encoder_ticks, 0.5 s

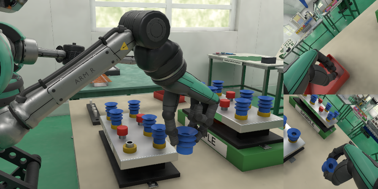R joints 9 69 27 107 79 -85 -4, 459 -445 175, -1 1 -100, 97 23 -1, 29, tips 16 24 124, 24 66 125, 6 68 125, -10 43 56, -22 42 51. L joints 87 29 -83 37 81 -35 2, 781 290 40, 20 -2 -98, -97 12 -20, 5, tips 15 -36 124, 23 -53 125, 6 -58 126, -10 -42 58, -22 -41 53. Torso joints 231. Base. Camera 244 -836 373, 31 92 -26, 95 -32 0
2153,2831,2352,3270,2948,1078,2002,29,16,24,124,24,66,125,6,68,125,-10,43,56,-22,42,51,3041,2380,1100,2473,2974,1654,2072,5,15,-36,124,23,-53,125,6,-58,126,-10,-42,58,-22,-41,53,231,0,0,2048

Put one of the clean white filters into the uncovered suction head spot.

2154,2833,2353,3271,2949,1077,2004,13,19,59,110,21,45,117,5,49,117,-11,43,56,-21,41,52,3077,2496,1080,2625,3023,1616,2031,24,15,-28,124,23,-66,125,6,-66,126,-10,-40,61,-22,-40,57,230,0,0,2048
